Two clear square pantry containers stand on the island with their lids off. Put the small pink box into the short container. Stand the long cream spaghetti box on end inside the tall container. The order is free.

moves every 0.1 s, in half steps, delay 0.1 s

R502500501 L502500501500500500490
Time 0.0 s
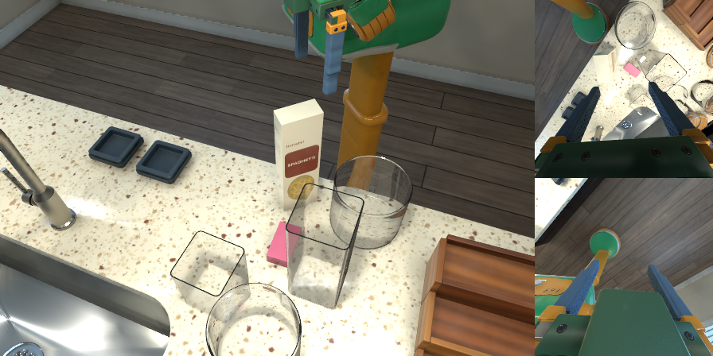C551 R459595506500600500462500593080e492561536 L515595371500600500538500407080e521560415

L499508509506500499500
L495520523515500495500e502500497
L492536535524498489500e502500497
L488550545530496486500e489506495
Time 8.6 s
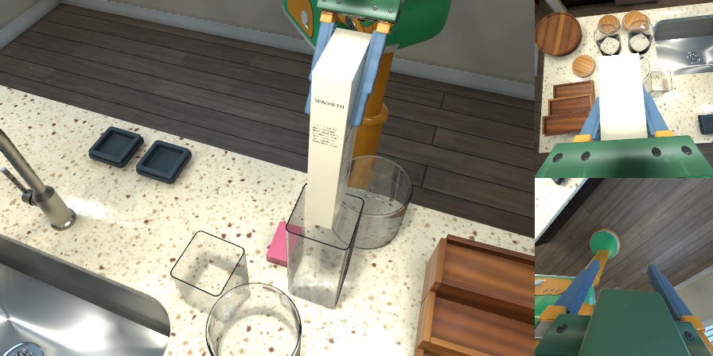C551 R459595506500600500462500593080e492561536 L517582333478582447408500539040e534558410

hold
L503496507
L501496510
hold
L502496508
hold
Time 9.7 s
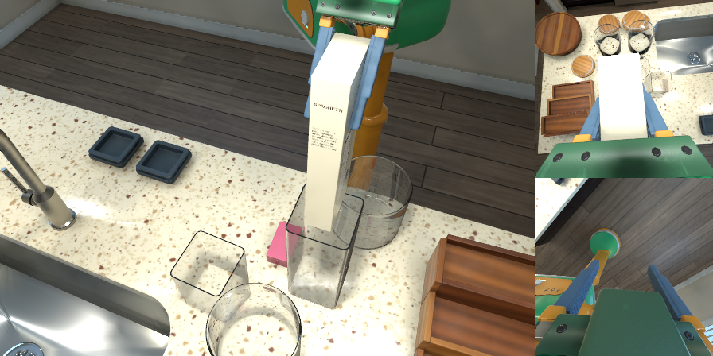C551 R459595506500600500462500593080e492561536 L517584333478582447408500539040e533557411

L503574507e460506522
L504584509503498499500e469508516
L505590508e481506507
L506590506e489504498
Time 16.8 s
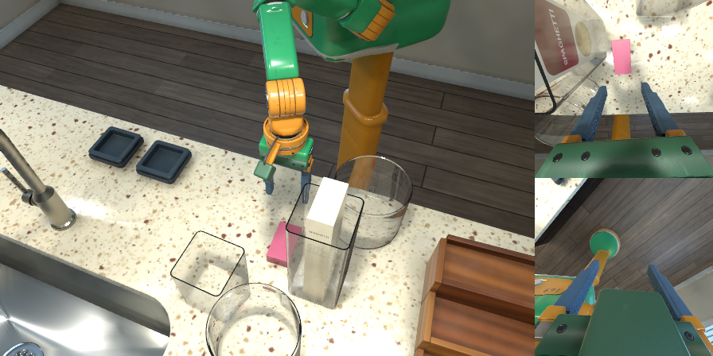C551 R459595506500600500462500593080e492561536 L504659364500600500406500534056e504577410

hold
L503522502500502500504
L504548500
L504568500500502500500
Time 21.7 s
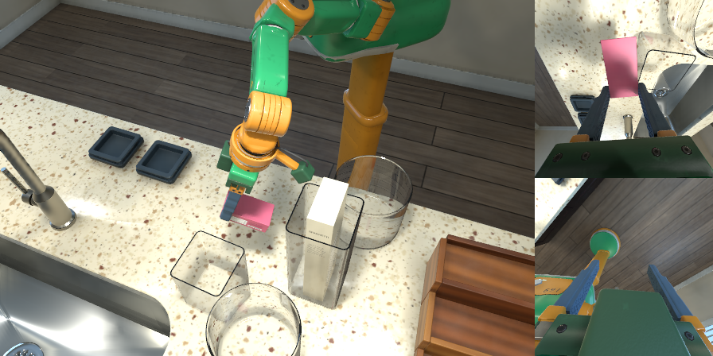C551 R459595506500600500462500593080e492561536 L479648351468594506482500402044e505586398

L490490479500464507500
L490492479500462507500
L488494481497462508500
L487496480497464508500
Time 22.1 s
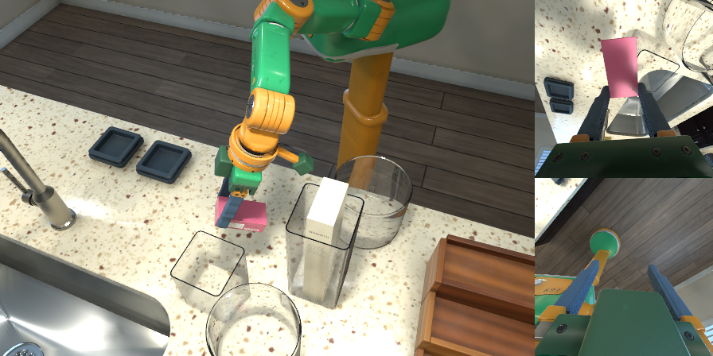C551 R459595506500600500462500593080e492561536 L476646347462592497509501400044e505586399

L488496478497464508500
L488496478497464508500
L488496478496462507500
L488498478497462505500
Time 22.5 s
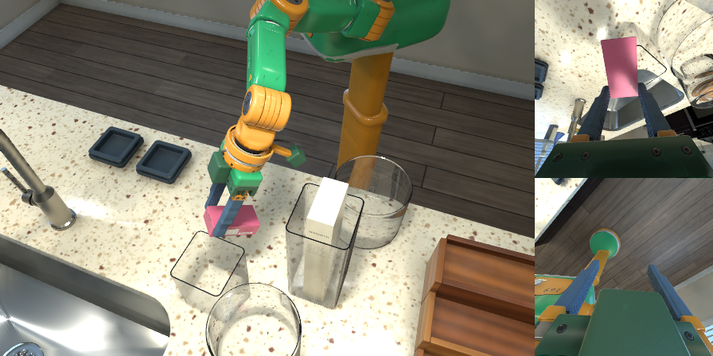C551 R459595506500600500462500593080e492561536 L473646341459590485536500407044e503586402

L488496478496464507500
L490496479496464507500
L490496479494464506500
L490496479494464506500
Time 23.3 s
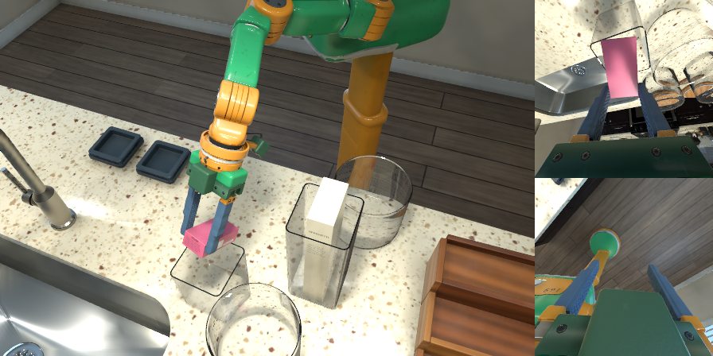C551 R459595506500600500462500593080e492561536 L468645331468585458579500439044e498592407

L498498489496478502500
L498498492496484502500
L499498494496488502500
hold
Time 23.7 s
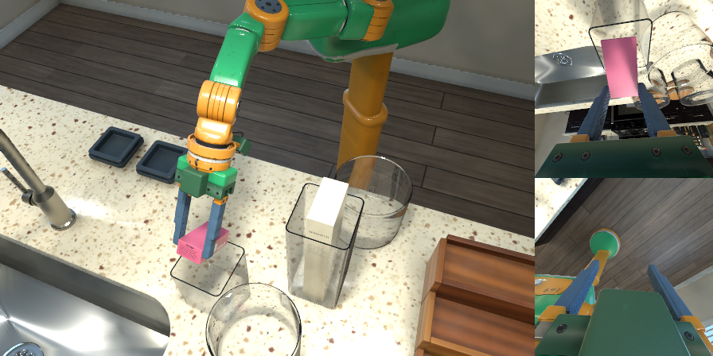C551 R459595506500600500462500593080e493561536 L466645328475583451589499454044e497595407

L502498501499498502500
hold
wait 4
L505498503
hold
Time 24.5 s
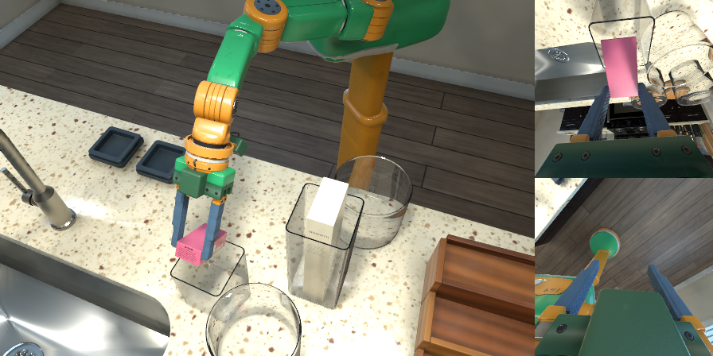C551 R459595506500600500462500593080e492561536 L466645327476583449590500457044e496596407

hold
hold
L504508498
L505520492
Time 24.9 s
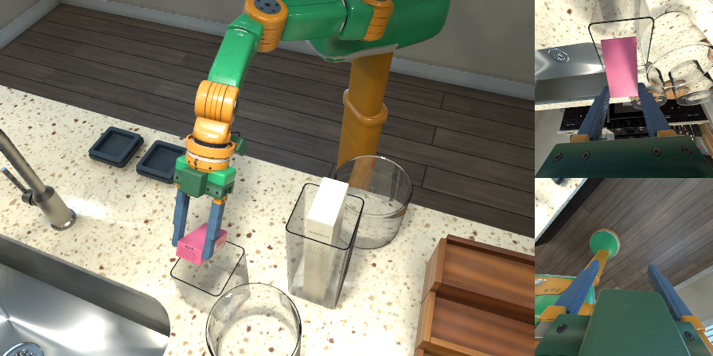C551 R459595506500600500462500593080e492561536 L466645328476583449590500457044e496595407

L504538493
L504552498
L503560502
L504564505
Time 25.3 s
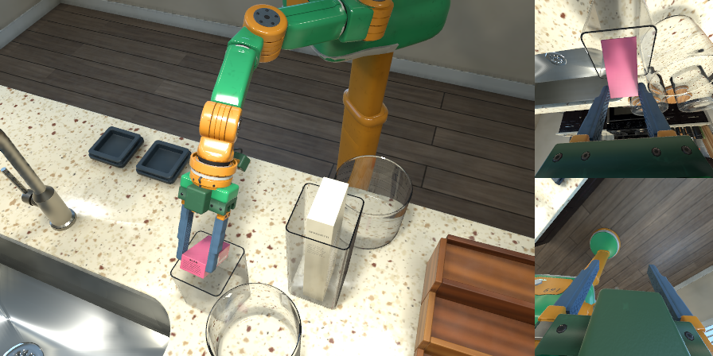C551 R459595506500600500462500593080e492561536 L466652326476583449590500457044e496599406

L504566505
L502566504
L502560504
L502554504
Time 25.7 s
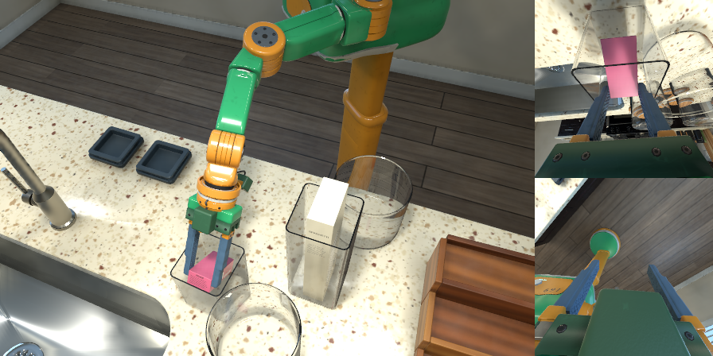C551 R459595506500600500462500593080e493561536 L467667326476583449590500457044e496607405

L503544502502500501500
L505536503
L502526504
L502520504
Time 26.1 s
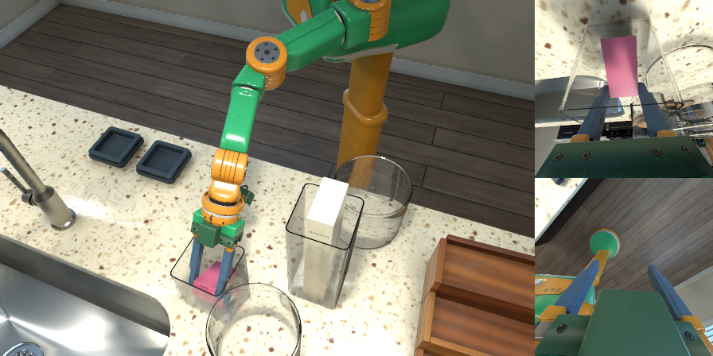C551 R459595506500600500462500593080e493561536 L467678326476583449590500457044e497613403

hold
hold
hold
hold
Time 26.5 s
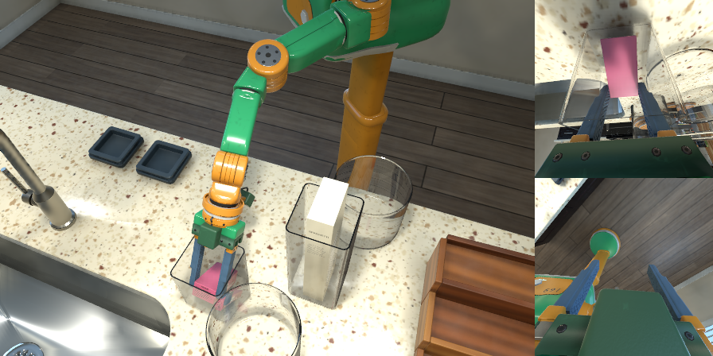C551 R459595506500600499462500593080e492561536 L467679326476583449590500457044e498615403

L503500499
hold
hold
hold
L503500502500500500500
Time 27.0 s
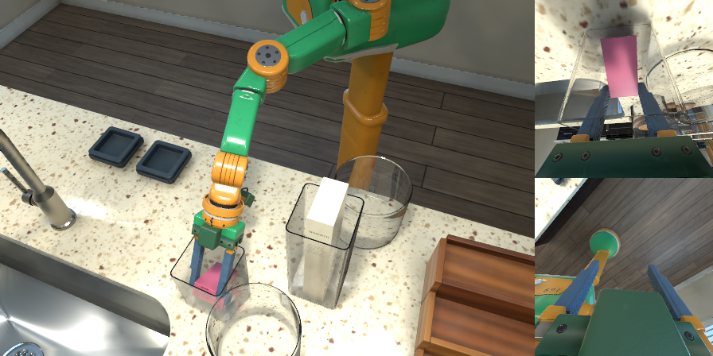C551 R459595506500600500462500593080e492561536 L467679326476583450590500457044e498614403

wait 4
L502500501500500500514
L502500501500500500511
hold
L503498502
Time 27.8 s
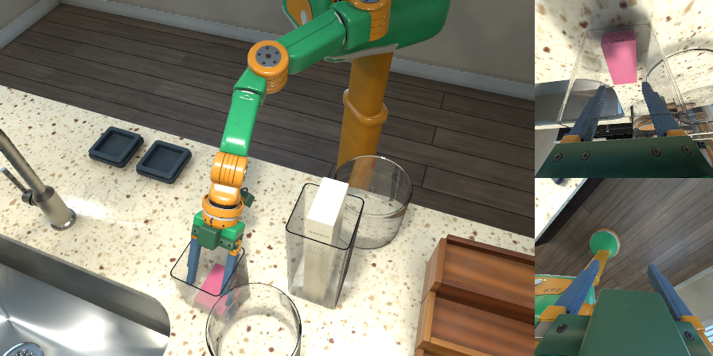C551 R459595506500600500462500593080e492561536 L467679326476583450590500457057e498615403

L503484502
L502460504
L501432503
L502410501
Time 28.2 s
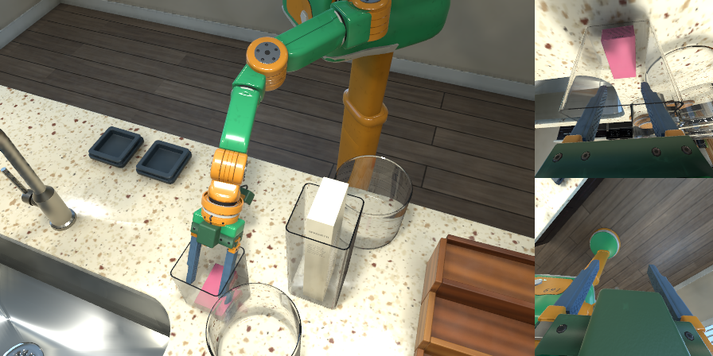C551 R459595506500600500462500593080e492561536 L467676326476583450590500457055e497612403

L505400503498500499500
L507404507
L510414511
L512428515
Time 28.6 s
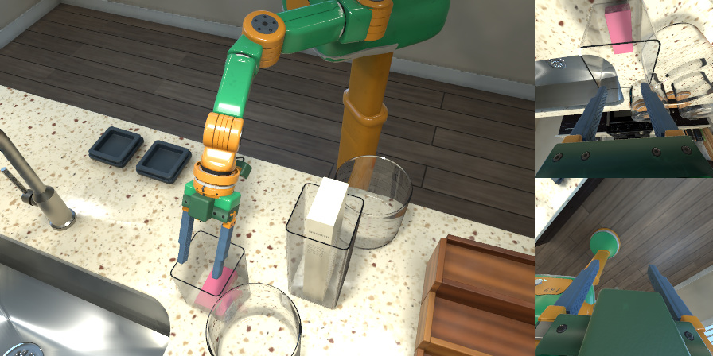C551 R459595506500600500462500593080e492561536 L467656327476583450590500457055e496601406

L514444516
L513458513
L511472509
L506488506
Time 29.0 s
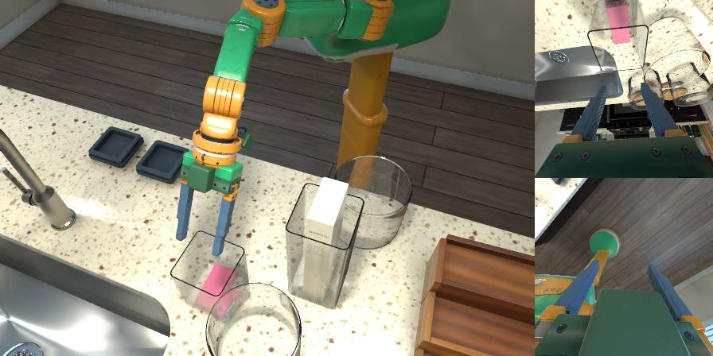C551 R459595506500600500462500593080e492561536 L469643330476583450590500457055e496594410

hold
hold
hold
hold
R503502502 L503498502
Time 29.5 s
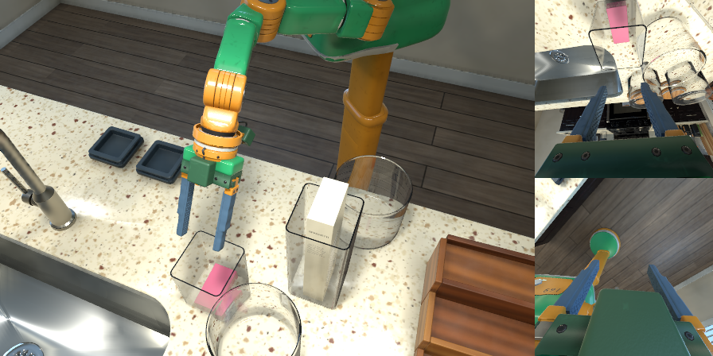C551 R459595506500600500462500593080e492561536 L469642330476583450590500457055e496593411

hold
hold
hold
hold
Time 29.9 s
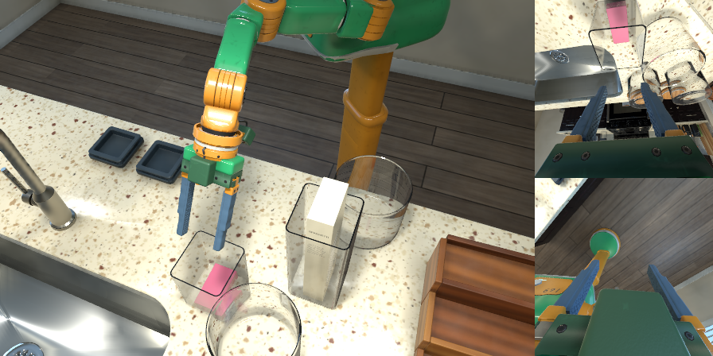C551 R459595506500600500462500593080e493561536 L470642330476583450590500457055e496593411

hold
hold
hold
hold
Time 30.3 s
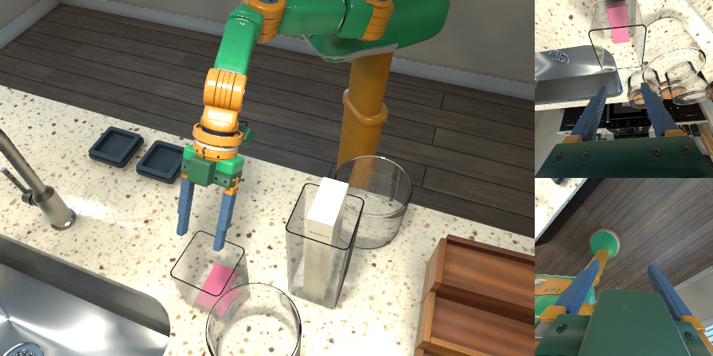C551 R459595506500600500462500593080e492561536 L470642330476583450590500457055e496593411

hold
hold
hold
hold
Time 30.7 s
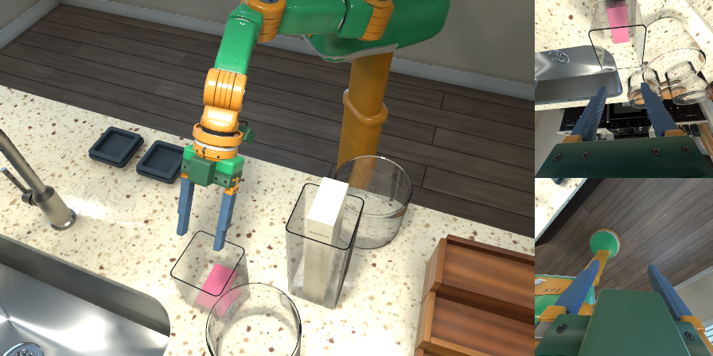C551 R459595506500600500462500593080e492561536 L470642330476583450590500457055e496593411

done
